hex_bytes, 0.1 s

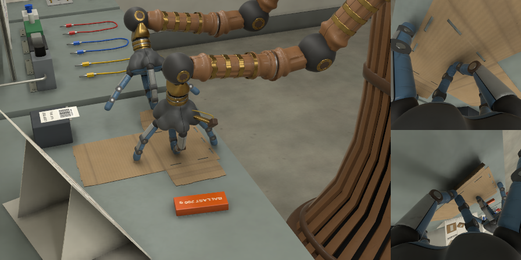R -164 792 1650, 17 83 -52, 26 -55 -79, 0, tips 0 -8 179, 146 0 158, 0 9 180, -146 0 158. L -89 828 1427, -8 97 23, 31 24 -92, 0, tips 0 4 177, 116 0 177, 0 -10 180, -115 0 177. Base. Camera 847, -2 47 88, 100 4 0

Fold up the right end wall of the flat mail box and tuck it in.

8048568028D3808809FFF80080F7E77E08008208007D77E0820800820800800800800800800FFF800800800800800800800800800800800800800800800
